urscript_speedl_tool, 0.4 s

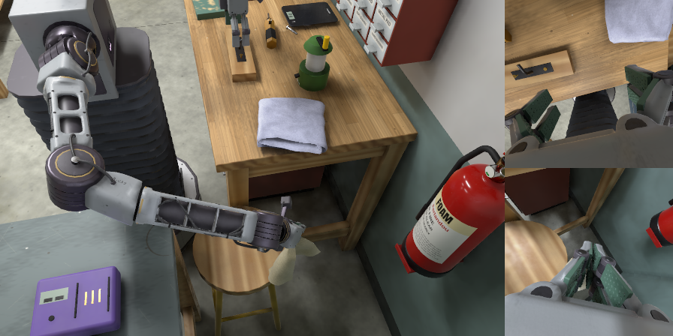R 127 911 480, 41 82 40, 80 -12 -59, 3. L -43 658 1031, 0 100 0, 21 0 -98, 112. Camera 1798, 1 79 61, 100 -1 0

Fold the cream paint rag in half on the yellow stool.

speedl(in_tool([-0.083, 0.050, 0.104, -0.01, 0.18, -0.30]), a=5) # right
rq_move(242) # right
speedl(in_tool([0.000, 0.000, 0.000, 0.00, 0.00, 0.00]), a=5) # left
rq_move(0) # left
